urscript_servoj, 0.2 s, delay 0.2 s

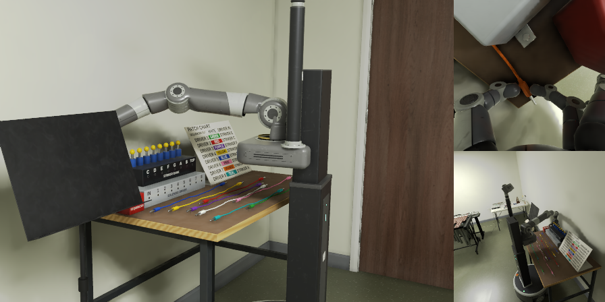R joints -11 78 37 47 -58 76 -112, 720 328 4, -4 5 -100, -63 77 6, 17, tips 0 -29 157, 30 125 156, 0 11 160, -30 125 157. Torso joints 786. Base. Camera -516 1986 545, 36 -92 -16, -93 -37 1
servoj([-0.1904, 1.3590, 0.6442, 0.8249, -1.0079, 1.3216, -1.9567])
rq_move(227)
set_thumb([0.000, -0.029, 0.157])
set_index([0.030, 0.125, 0.156])
set_middle([0.000, 0.011, 0.160])
set_ring([-0.030, 0.125, 0.157])
set_torso([0.786])
set_base([0.000, 0.000, 0.0000])

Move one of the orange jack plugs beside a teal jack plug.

servoj([-0.1849, 1.3459, 0.6468, 0.8363, -1.0029, 1.3291, -1.9606])
rq_move(255)
set_thumb([0.000, -0.013, 0.151])
set_index([0.030, 0.118, 0.162])
set_middle([0.000, -0.009, 0.147])
set_ring([-0.030, 0.119, 0.161])
set_base([0.000, 0.000, 0.0002])
